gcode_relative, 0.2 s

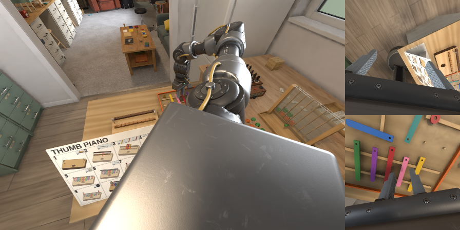R 298 -686 863, 0 0 -100, 37 93 0, 31. L 624 108 1249, 0 0 -100, 0 -100 0, 110. Head -66 52. Camera 81 -69 1475, 25 -56 -79, -91 -41 0

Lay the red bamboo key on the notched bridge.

T1 G91 G1 X-6.3 Y-8.7 Z-3.6 A0.0 B0.0 C-8.2 S29.5
